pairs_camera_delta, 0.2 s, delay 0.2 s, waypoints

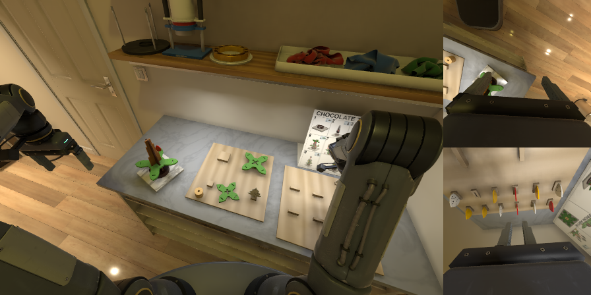R 516 167 657, 54 71 45, 34 -67 66, 22. L -473 58 534, 0 71 71, -100 2 -2, 110. Base. Camera 1585, 0 -70 -71

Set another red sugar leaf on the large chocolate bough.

R: position x=+2 y=+19 z=+21 | L: position x=+0 y=+0 z=+0 rotation rx=+0.1 ry=+0.0 rz=+0.0
